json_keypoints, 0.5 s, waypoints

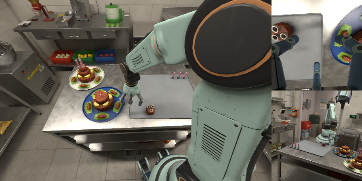R 381 87 969, 1 1 -100, 79 61 1, 91, tips 0 -53 147, 46 27 147, -46 27 147. Base. Head -20 52. Camera 45 184 1497, 59 -21 -78, -34 -94 0
{"arm": {"points": [380.7, 86.2, 1088.7, 337.7, 53.1, 968.3, 425.2, 120.7, 969.1], "thumb": [0.0, -53.3, 146.6], "index": [45.8, 26.9, 146.7], "middle": [-46.3, 26.9, 146.8]}, "base": [0.0, 0.0, 0.000], "head": [-0.342, 0.899]}

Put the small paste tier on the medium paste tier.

{"arm": {"points": [322.1, -10.6, 1059.2, 278.2, -44.8, 939.3, 365.9, 23.1, 939.2], "thumb": [0.0, -53.8, 146.7], "index": [45.5, 26.8, 146.7], "middle": [-46.3, 26.8, 146.9]}, "base": [0.0, 0.2, 0.000]}
